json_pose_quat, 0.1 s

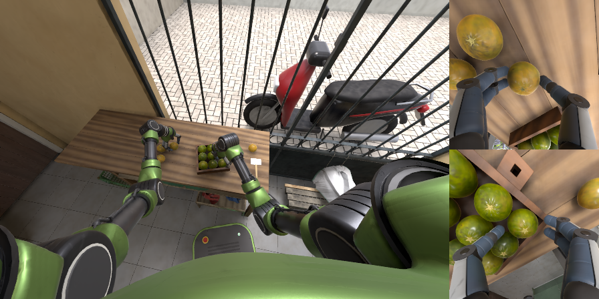R 514 -57 60, -10 -10 -99, -71 -69 14, 65, tips 0 -42 145, 12 40 146, -12 41 147. L 685 235 41, 0 0 -100, 63 -77 0, 47, tips 0 32 145, 12 -32 146, -12 -32 146. Base. Camera 103 -9 845, 53 -8 -85, -15 -99 0
{"right": {"position": [0.514, -0.057, 0.060], "rotation": [0.063, 0.920, -0.385, -0.028], "gripper": 0.065, "thumb": [0.000, -0.042, 0.145], "index": [0.012, 0.040, 0.146], "middle": [-0.012, 0.041, 0.147]}, "left": {"position": [0.685, 0.235, 0.041], "rotation": [0.000, -0.942, -0.336, 0.000], "gripper": 0.047, "thumb": [0.000, 0.032, 0.145], "index": [0.012, -0.032, 0.146], "middle": [-0.012, -0.032, 0.146]}, "base": [0.000, 0.000, 0.000]}

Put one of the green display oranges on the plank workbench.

{"right": {"position": [0.514, -0.057, 0.049], "rotation": [0.062, 0.920, -0.386, -0.027], "gripper": 0.066, "index": [0.012, 0.041, 0.146]}, "left": {"position": [0.685, 0.235, 0.033], "rotation": [0.001, -0.942, -0.336, -0.001], "gripper": 0.032, "thumb": [0.000, 0.024, 0.143], "index": [0.012, -0.024, 0.145], "middle": [-0.012, -0.026, 0.145]}}
